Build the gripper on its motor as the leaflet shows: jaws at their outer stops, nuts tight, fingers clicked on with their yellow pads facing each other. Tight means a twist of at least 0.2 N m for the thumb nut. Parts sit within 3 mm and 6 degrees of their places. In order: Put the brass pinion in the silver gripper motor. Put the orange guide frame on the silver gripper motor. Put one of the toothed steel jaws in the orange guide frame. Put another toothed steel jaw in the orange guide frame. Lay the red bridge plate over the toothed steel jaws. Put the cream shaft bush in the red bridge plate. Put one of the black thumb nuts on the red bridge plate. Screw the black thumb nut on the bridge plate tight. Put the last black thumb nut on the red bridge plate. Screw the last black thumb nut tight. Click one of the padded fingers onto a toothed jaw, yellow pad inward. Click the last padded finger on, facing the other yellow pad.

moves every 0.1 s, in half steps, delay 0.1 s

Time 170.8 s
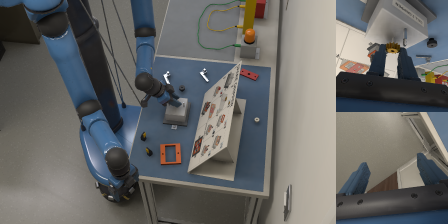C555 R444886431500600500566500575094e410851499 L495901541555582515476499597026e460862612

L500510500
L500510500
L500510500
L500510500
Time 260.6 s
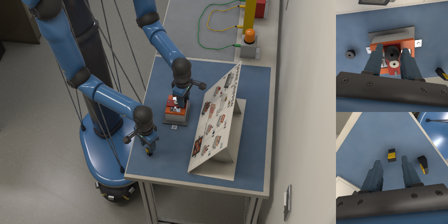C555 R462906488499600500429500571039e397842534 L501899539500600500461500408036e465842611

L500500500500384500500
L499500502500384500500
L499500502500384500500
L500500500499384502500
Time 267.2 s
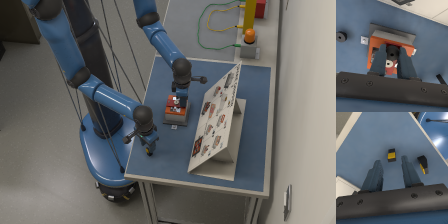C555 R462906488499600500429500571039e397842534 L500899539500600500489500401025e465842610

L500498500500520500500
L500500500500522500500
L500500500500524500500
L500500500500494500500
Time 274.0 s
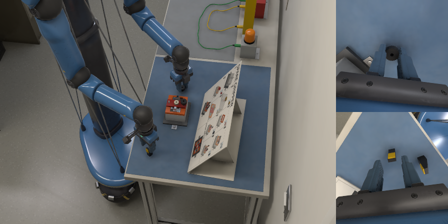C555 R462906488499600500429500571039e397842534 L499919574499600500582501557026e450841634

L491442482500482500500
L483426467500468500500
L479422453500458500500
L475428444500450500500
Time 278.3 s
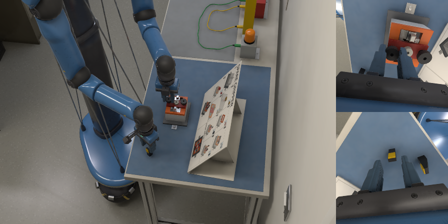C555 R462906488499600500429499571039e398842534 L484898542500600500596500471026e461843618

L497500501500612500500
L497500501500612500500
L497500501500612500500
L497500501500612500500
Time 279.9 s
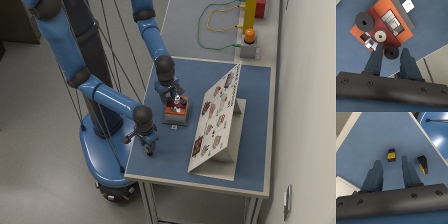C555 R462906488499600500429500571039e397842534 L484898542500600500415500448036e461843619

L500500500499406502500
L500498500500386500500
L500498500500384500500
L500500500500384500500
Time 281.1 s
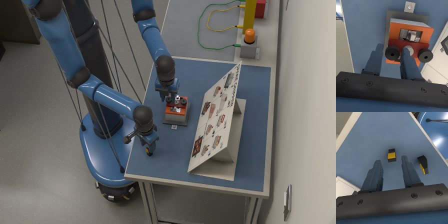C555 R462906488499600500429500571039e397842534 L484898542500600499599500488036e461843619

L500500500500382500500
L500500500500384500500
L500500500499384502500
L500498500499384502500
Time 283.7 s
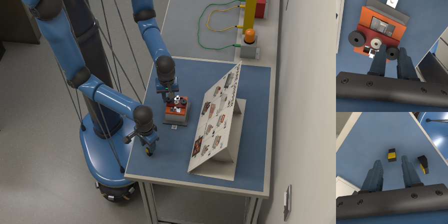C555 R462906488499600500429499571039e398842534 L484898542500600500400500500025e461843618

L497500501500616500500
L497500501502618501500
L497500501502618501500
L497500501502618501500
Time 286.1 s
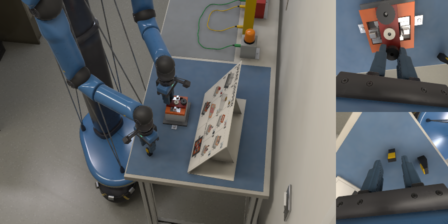C555 R462906488499600500429500571039e397842534 L484898542501600500442500418024e461843619

L497500501500568500500
hold
hold
L497500501502500501500
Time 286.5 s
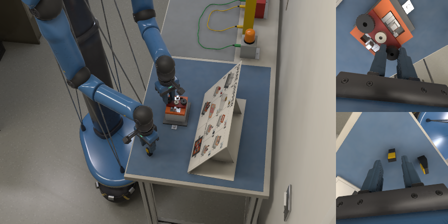C555 R462906488499600500429499571039e397842534 L484898542500600499414500449029e461843619

hold
L500500500500492500500
L502500501500450500500
L502500501500406500500
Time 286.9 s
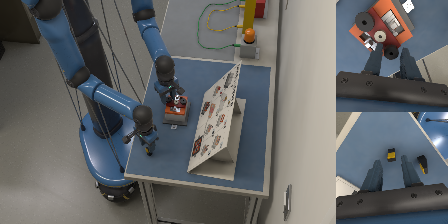C555 R462906488499600500429500571039e397842534 L484898542500600500418500443036e461843618

L500500500498386499500
L500500500498384499500
L500498500500384500500
L500498500500384500500
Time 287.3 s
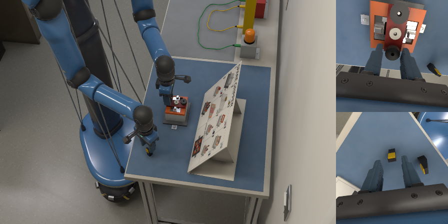C555 R462906488499600500429500571039e397842534 L484898542500600500489500401036e461843619

L500500500500384500500
L500500500500382500500
L500500500500382500500
L500500500500384500500
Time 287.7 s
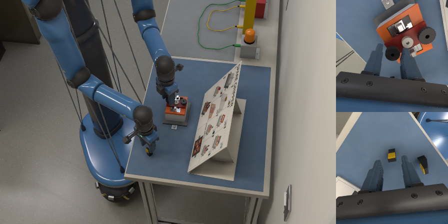C555 R462906488499600500429500571039e397842534 L484898542501600500571500429036e461843618

L500500500500384500500
L500498500500382500500
L500498500500382500500
L500500500498384499500
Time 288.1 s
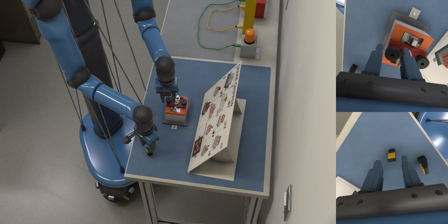C555 R462906488499600500429500571039e397842534 L484898542500600501599500511036e461843618

L499500502498384499500
L497500501500384500500
L498500499499384502500
L500500500499382502500
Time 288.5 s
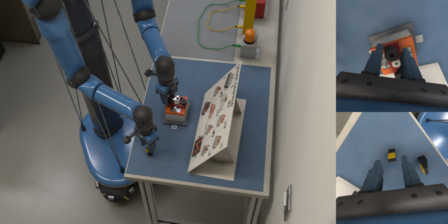C555 R462906488499600500429500571039e397842534 L484898542500600501555499584036e461843618

L500500500500382500500
L500498500500384500500
L500498500500384500500
L500500500500382500500
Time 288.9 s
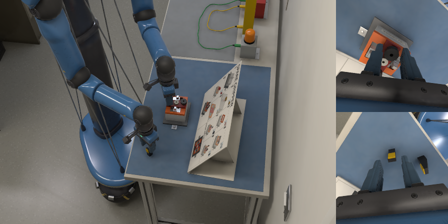C555 R462906488499600500429500571039e397842534 L484898542500600500469499595036e461843618

L500500500500384500500
L500500500498384499500
L500500500498384499500
L500500500500392500464
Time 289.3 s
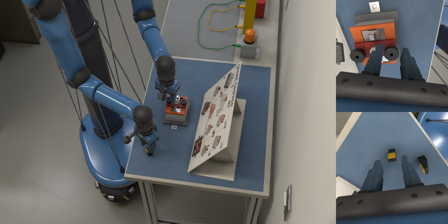C555 R462906488499600500429500571039e397842534 L484898542500600500406500535036e461843618

L500498500500432500500
L500498500500476500500
hold
L497500501
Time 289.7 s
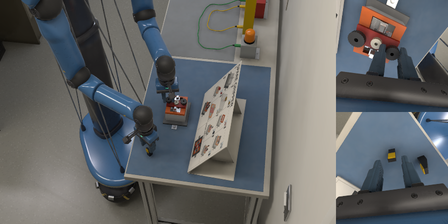C555 R462906488499600500429500571039e397842534 L484898542500600500400500495026e461843619

hold
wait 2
L497500501500550500500
L497500501500600500500
L497500501500616500500
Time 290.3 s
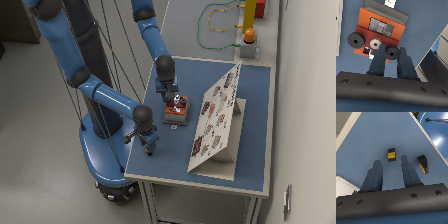C555 R462906488499600500429499571039e398842534 L484898542500600500400500510026e461843619

L497500501500618500500
L497500501500618500500
L497500501501620498500
L497500501501620498500
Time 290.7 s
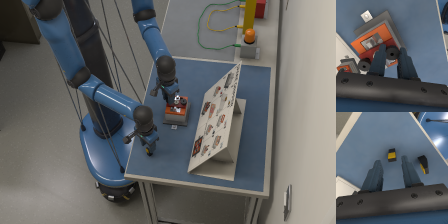C555 R462906488499600500429499571039e397842534 L485898542500600500444500583026e461843618

L497500501500618500500
L497500501500618500500
L497500501500618500500
L496500503500620500500
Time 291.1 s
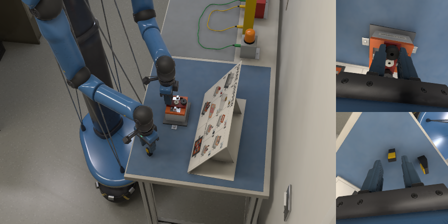C555 R462906488499600500429499571039e397842534 L485898542500600500529500596026e461843618

L496500503500620500500
L496500503501620498500
L496500503501618498500
L496500503503618499500
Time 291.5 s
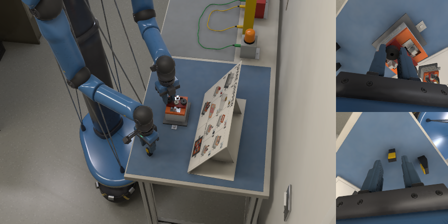C555 R462906488499600500429499571039e397842534 L484898542500600499593500537026e461843619

L496500503503620499500
L499500502501618498500
L499500502501618498500
L499500502501618498500
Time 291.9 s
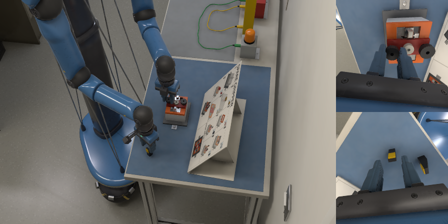C555 R462906488499600500429499571039e397842534 L484898542500600499587500451026e461843619

L499500502501618498500
L499500502500618500500
L499500502500618500500
L499502502500616500500
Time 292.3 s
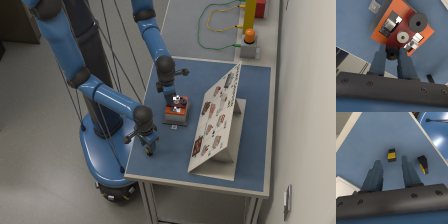C555 R462906488499600500429500571039e397842534 L484898542500600500516500401026e461843619

L499502502500616500500
L497502501498616499500
L497502501498610499510
L497502501500568500500
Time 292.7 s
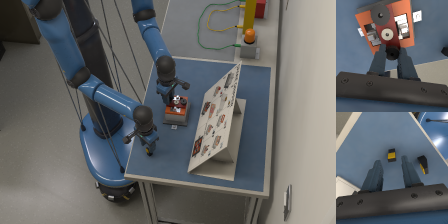C555 R462906488499600500429500571039e397842534 L484898542500600499433499425026e461843619

L497500501500522500500
L497500501500504500500
hold
L500500500
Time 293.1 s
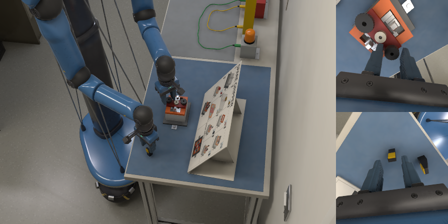C555 R462906488499600500429499571039e397842534 L484899542500600500414499449036e461843619

L501500498500490500500
L501500498500450500500
L500500500500406500500
L499500502500386500500
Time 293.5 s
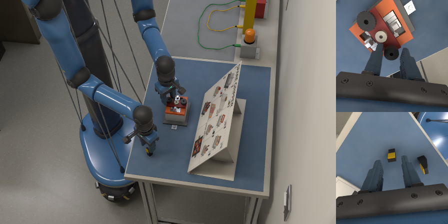C555 R462906488499600500429500571039e397842534 L484899542500600500423500436036e461843619

L500498500500384500500
L500498500499384502500
L500500500499384502500
L500500500500382500500
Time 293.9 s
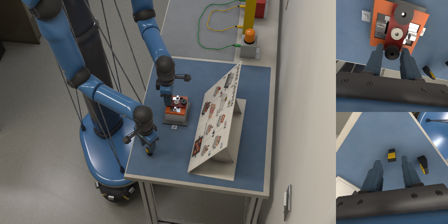C555 R462906488499600500429500571039e397842534 L484899542500600499500499400036e461843619

L500500500500382500500
L500500500500384500500
L500500500500384500500
L500498500500384500500
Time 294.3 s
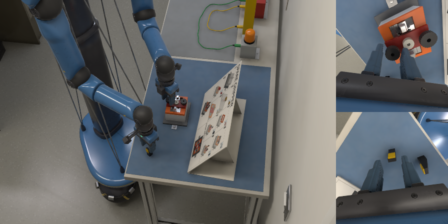C555 R462906488499600500429500571039e397842534 L484899542500600499578499437036e461843619

L500498500499384502500
L500500500499382502500
L501500503500382500500
L499500502500384500500
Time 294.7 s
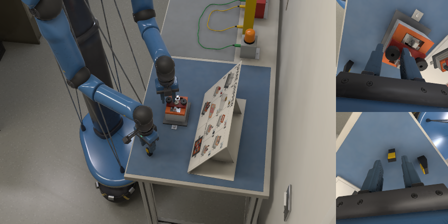C555 R462906488499600500429500571039e397842534 L484899542500600500598500521036e461843619

L500500500499384502500
L500500500499384502500
L500498500500382500500
L500498500500382500500
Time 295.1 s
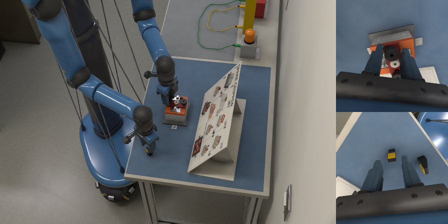C555 R462906488499600500429500571039e397842534 L484899542500600500545500589036e461843619

L500500500500384500500
L500500500500384500500
L500500500500384500500
L500500500499384502500
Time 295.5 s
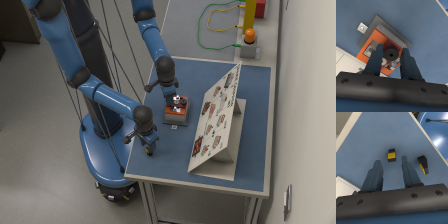C555 R462906488499600500429500571039e397842534 L484899542500600501458500591036e461843618

L500500500500382500500
L500500500500382500500
L498500499498392499464
L499500502500434500500
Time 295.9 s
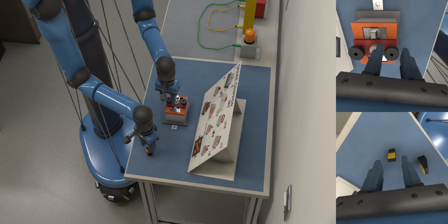C555 R462906488499600500429500571039e397842534 L484899542500600500403499525036e461843618

L499498502500476500500
hold
hold
hold
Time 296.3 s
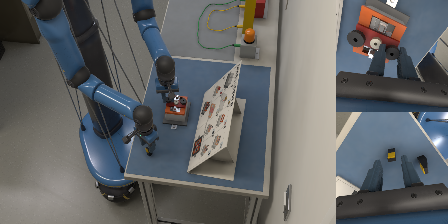C555 R462906488499600500429499571039e397842534 L484899542500600500400500494026e461843618

hold
hold
L498500499500550500500
L498500499500600500500
L498500499500616500500
